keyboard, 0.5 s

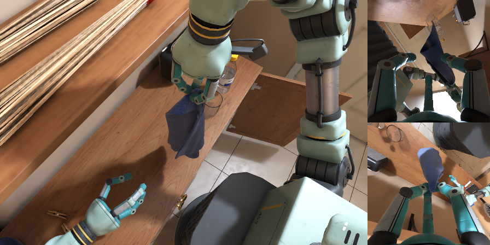R 39 368 252, -5 100 0, -48 -2 -88, 0, tips 0 -5 147, 7 11 146, -7 1 146. L -102 645 105, 68 17 71, -72 0 69, 60, tips 0 38 146, 33 -19 146, -33 -19 146. Camera 1615, 5 90 44, 100 -5 0

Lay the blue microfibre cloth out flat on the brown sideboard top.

R> d1 f1 z50 L> d1 r1
